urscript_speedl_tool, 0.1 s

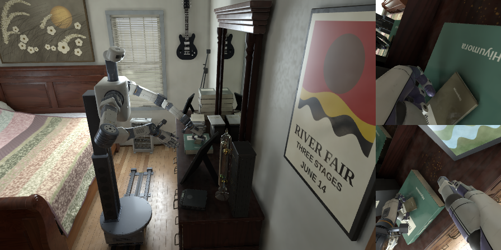R -127 722 1457, 21 17 96, 59 76 -27, 30, tips 55 104 74, 27 143 97, 4 153 102, -18 145 98, -40 123 85. L 86 927 1723, 11 95 31, -94 -1 35, 32, tips 15 -14 109, 16 -77 108, 7 -44 68, -10 -41 60, -22 -40 55. Base. Camera 1852, 0 41 91, 100 1 0

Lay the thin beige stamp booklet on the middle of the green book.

speedl(in_tool([0.000, 0.000, 0.000, 0.00, 0.00, 0.00]), a=5) # right
rq_move(176) # right
set_thumb([0.000, 0.000, 0.000]) # right
set_index([0.000, 0.000, 0.000]) # right
set_middle([0.000, 0.000, 0.000]) # right
set_ring([0.000, 0.000, 0.000]) # right
set_little([0.000, 0.000, 0.000]) # right
speedl(in_tool([-0.003, -0.003, -0.006, 0.00, 0.00, 0.00]), a=5) # left
rq_move(211) # left
set_thumb([-0.003, -0.009, -0.005]) # left
set_index([0.002, 0.012, -0.002]) # left
set_middle([0.000, 0.000, -0.013]) # left
set_ring([0.001, -0.010, -0.012]) # left
set_little([-0.001, -0.010, -0.011]) # left
set_base([0.000, 0.000, 0.00])
